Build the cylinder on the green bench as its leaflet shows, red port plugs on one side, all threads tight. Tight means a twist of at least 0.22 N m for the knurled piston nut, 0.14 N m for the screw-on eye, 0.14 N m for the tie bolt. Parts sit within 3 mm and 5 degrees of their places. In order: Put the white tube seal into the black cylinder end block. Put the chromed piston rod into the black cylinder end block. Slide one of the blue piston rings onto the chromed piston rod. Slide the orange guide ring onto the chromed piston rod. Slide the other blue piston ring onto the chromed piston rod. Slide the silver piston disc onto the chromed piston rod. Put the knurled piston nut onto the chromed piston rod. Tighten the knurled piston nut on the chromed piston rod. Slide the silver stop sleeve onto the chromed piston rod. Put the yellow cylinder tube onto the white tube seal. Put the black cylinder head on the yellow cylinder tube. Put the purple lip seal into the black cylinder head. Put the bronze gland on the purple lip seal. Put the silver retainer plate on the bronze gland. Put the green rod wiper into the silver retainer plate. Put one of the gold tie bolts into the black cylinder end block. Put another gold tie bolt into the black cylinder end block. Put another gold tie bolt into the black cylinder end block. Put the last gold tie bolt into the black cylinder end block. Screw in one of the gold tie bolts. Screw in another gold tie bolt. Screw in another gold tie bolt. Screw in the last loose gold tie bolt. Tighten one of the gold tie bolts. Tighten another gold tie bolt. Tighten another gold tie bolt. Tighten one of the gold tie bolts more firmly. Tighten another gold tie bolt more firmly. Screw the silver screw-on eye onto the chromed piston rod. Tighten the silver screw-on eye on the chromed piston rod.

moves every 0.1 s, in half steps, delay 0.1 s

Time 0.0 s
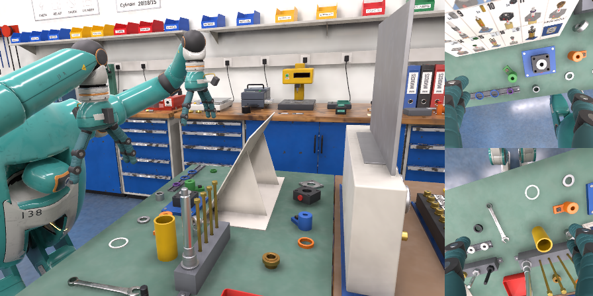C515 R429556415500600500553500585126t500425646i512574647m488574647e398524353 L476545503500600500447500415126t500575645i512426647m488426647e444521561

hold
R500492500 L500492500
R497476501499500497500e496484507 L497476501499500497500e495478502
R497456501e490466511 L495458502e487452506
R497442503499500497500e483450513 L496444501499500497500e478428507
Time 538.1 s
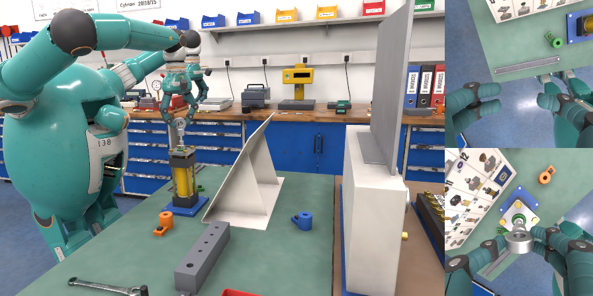C515 R463545486500600500410500457030t500476645i512523646m488523646e420484425 L469540557500600500444500417041t500530629i512472630m488472630e443482627

R500508500
R502510501497500501500
R502510501497500501500
R501510503497500501500
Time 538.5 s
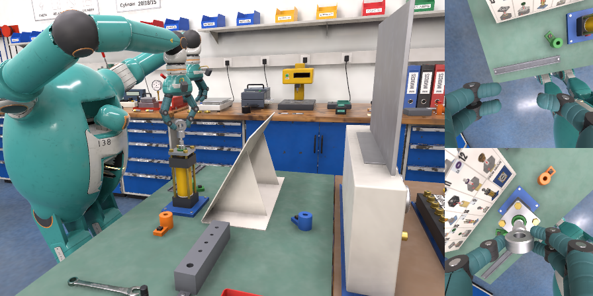C515 R463546486500600499410499457030t500476645i512523646m488523646e421484425 L469540557500600500444500417041t500530629i512472630m488472630e443482627

R499508502
R501508498498500499500
R499508497
R498510499
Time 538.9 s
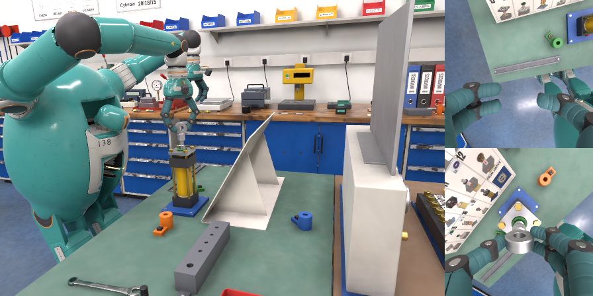C515 R463549486500600497410498456030t500476645i512523646m488523646e421485426 L469540557500600500444500417041t500530629i512472630m488472630e443482627

R501510498
R500508500
R500506500
hold
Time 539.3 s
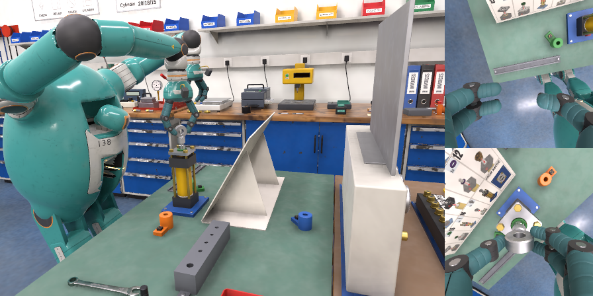C515 R463551486500600497410498456030t500476645i512523646m488523646e422486426 L469540557500600500444500417041t500530629i512472630m488472630e443482627

hold
R500498500
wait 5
R501500503500520500500
R501500503500544500500
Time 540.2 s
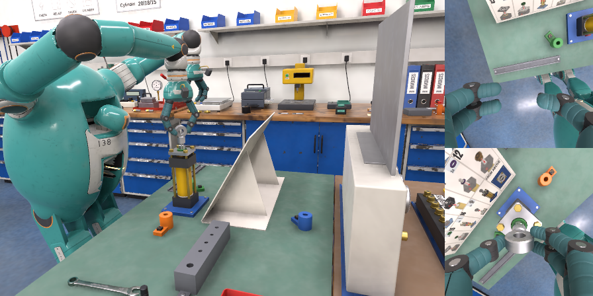C515 R463551486500600497410498456030t500476645i512523646m488523646e422487426 L469540557500600500444500417041t500530629i512472630m488472630e443482627

R502500501500566500500
R502500501500584500500e496484507
R502500501500594500500
R502500501500596500500e496480507
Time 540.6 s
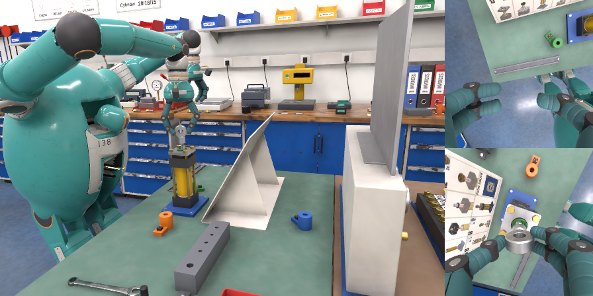C515 R463551486499600498400498494030t500476645i512523646m488523646e421485427 L469540557500600500444500417041t500530629i512472630m488472630e443482627

R502500501500596500500
R501500503500594500500e494480506
R501500503500596500500
R501500503500596500500e492480506
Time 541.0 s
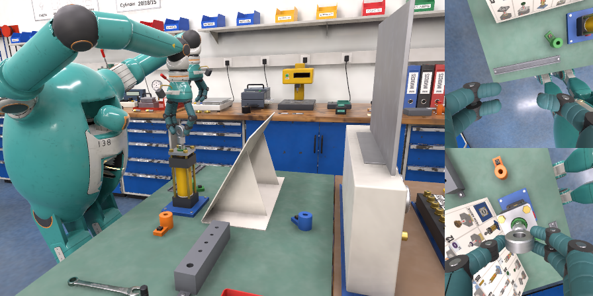C515 R463551486497600499427498569030t500476645i512523646m488522646e420481428 L469540557500600500444500417041t500530629i512472630m488472630e443482627

R501500503500594500500
R501500503500588500500e489478507
R501500503500556500500
hold
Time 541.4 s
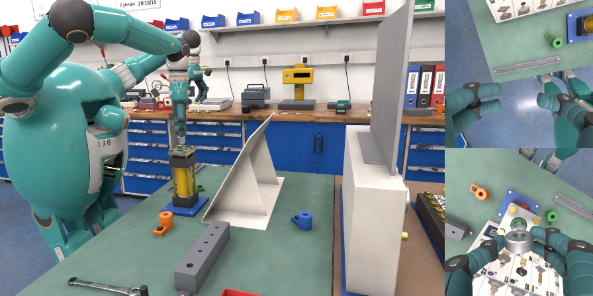C515 R463551486497600501489499599030t500475645i512523646m488522646e418476429 L469540557500600500444500417041t500530629i512472630m488472630e443482627

R501500503
hold
R500500500500500500500
hold
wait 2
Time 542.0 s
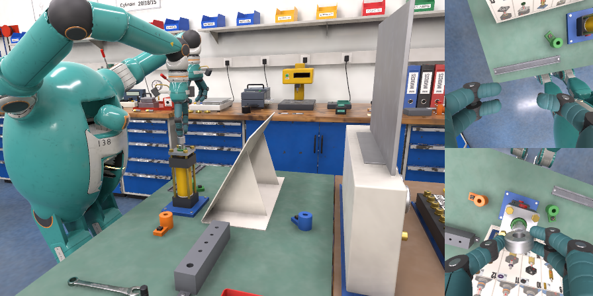C515 R463551486497600501498499600030t500475645i512522646m488522646e418476430 L469540557500600500444500417041t500530629i512472630m488472630e443482627

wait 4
Rm500492497
Rt500506498i500496499m500496499
R501500503t500499500i500501500m500500501
Rt500498500i500502500m500501500
Rt500498500i500503500m500503500
Rt500497500i500504500m500504500
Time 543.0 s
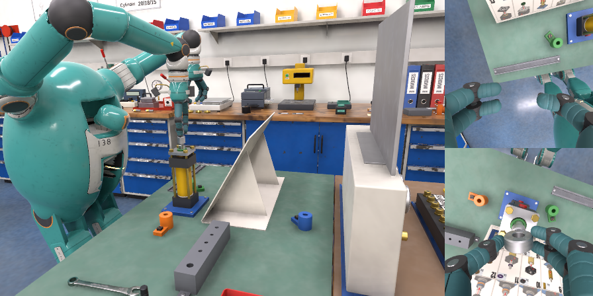C515 R463551486497600501498499600034t500473645i512524646m488523647e418476430 L469540557500600500444500417041t500530629i512472630m488472630e443482627

Rt500492500i500509500m500511500
Rt500482500i500516500m500517500
Rt500477500i500523500m500524500
Rt500474500i500527500m500527500
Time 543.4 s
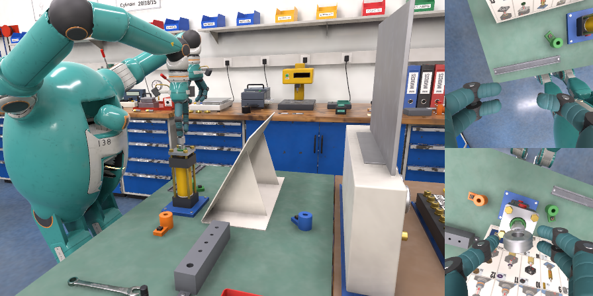C515 R463551486497600501498499600057t500461646i512535647m488535647e418476430 L469540557500600500444500417041t500530629i512472630m488472630e443482627

Rt500480500i500524500m500524500
Rt500486500
hold
R500500500501500498500
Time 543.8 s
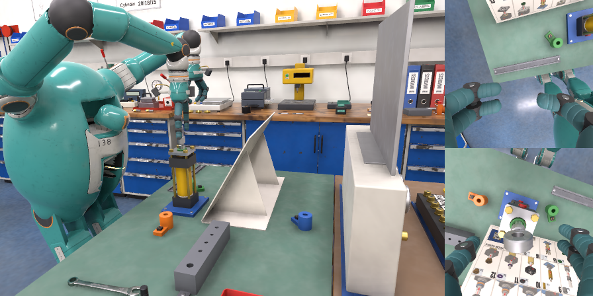C515 R463551486497600501498499600105t500438646i512560647m488560647e418476430 L469540557500600500444500417041t500530629i512472630m488472630e443482627

hold
Rt500500499
hold
hold
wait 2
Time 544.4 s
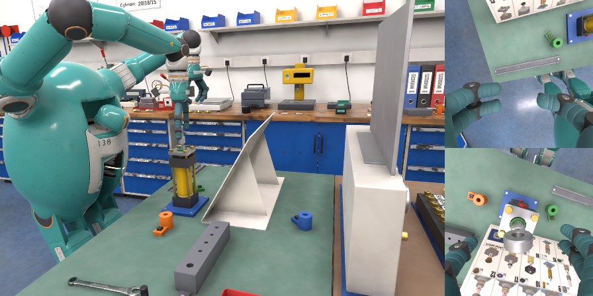C515 R463551486498600501498499600110t500436645i512563647m488563647e418476429 L469540557500600500444500417041t500530629i512472630m488472630e443482627

hold
R485502525
R463504566497500497500
R462502580
R481500568499500497500e511488548
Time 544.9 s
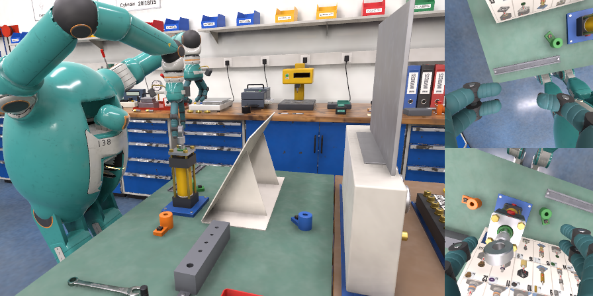C515 R459552495499600500498500600110t500436645i512563647m488563647e419474433 L469540557500600500444500417041t500530629i512472630m488472630e443482627

R500500551501494498500e511496542
R510498539502488501500e514506534
R520500528502484501500
R532502513500482500500t500501501
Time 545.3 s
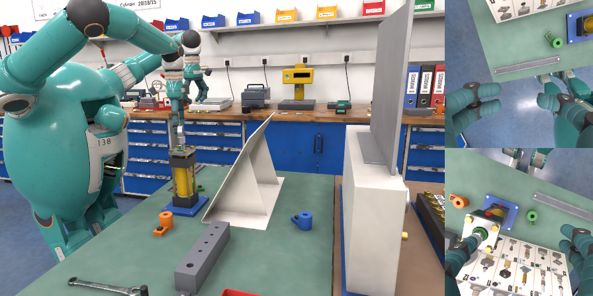C515 R459551506500600500492500600111t500435645i512563647m488563647e421473443 L469540557500600500444500417041t500530629i512472630m488472630e443482627

R535502491500482500500
R527500469500480500500
R507500456501480498500
R482500454500482500500t500497499
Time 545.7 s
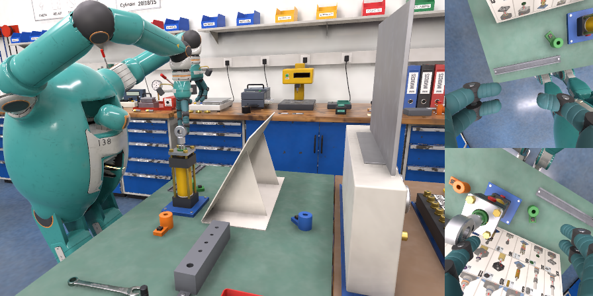C515 R464552503500600500478500598107t500439646i512563647m488563647e424477443 L469540557500600500444500417041t500530629i512472630m488472630e443482627

R463500466500484500500t500496499e480488459
R449500483500484500500t500496499e481484470
R447500505500484500500e487486487
R457498526499482502500e496490507
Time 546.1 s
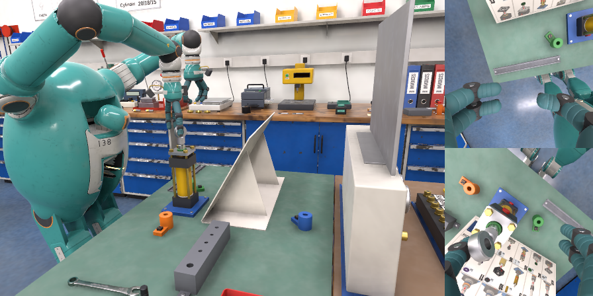C515 R456552497501600500465500594113t500433645i512563647m488563647e420475435 L469540557500600500444500417041t500530629i512472630m488472630e443482627

R477498537501482503500
R497500541502482501500t500505501
R519502532500482500500t500506501
R537500515500480500500t500506501
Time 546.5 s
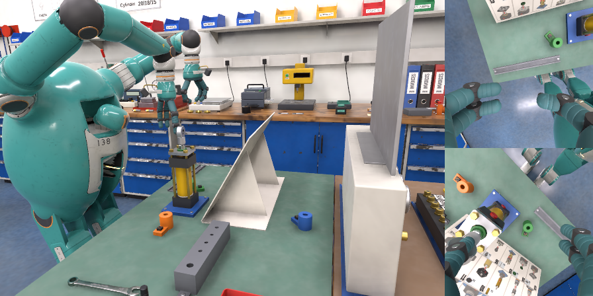C515 R452551503500600500454500589113t500433645i512563647m488563647e420475437 L468540557500600500444500417041t500530629i512472630m488472630e443482627

R537502489502480501500
R526500467502482501500
R505500455500482500500t500498500
R483500456500482500500t500497500e482494460
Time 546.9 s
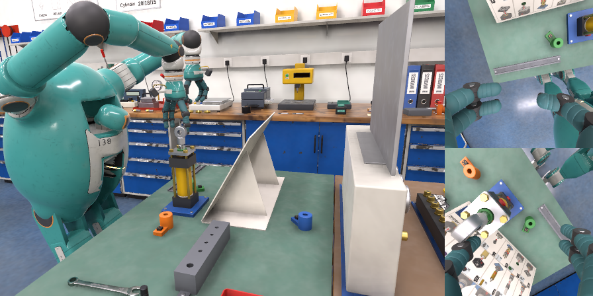C515 R459551501500600500443500582106t500440646i512563647m488563647e423478437 L469540557500600500444500417041t500530629i512472630m488472630e443482627

R464502464500484500500t500496500
R450502479500484500500
R448500499500484500500t500499500
R455500521500484500500t500502500
